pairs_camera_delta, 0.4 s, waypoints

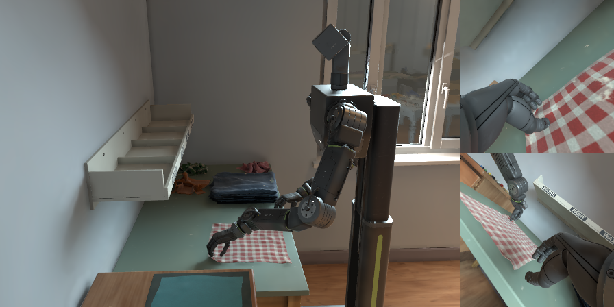R 232 270 1823, -49 87 7, -79 -41 -46, 26, tips 13 20 104, 18 58 105, 3 59 105, -10 59 102, -23 61 92. L -52 383 1570, -25 93 27, 96 22 15, 26, tips 13 -20 105, 17 -59 105, 3 -58 105, -11 -59 102, -23 -61 92. Base. Camera 867, -2 -95 -31

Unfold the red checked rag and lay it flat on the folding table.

R: position x=+0 y=+0 z=+0 grip=+1 thumb thumb_x=+0 thumb_y=+0 thumb_z=+0 index index_x=+0 index_y=+0 index_z=+0 middle middle_x=+0 middle_y=+0 middle_z=+0 ring ring_x=+0 ring_y=+0 ring_z=+0 little little_x=-1 little_y=+0 little_z=+0 | L: position x=-14 y=+6 z=-14 rotation rx=-0.1 ry=+0.0 rz=+0.1 grip=+1 thumb thumb_x=+0 thumb_y=+0 thumb_z=+0 index index_x=+0 index_y=+0 index_z=+0 middle middle_x=+0 middle_y=+0 middle_z=+1 ring ring_x=+0 ring_y=+1 ring_z=+0 little little_x=+0 little_y=+0 little_z=+0 | base forward=+0 left=+0 turn_left=+0.0
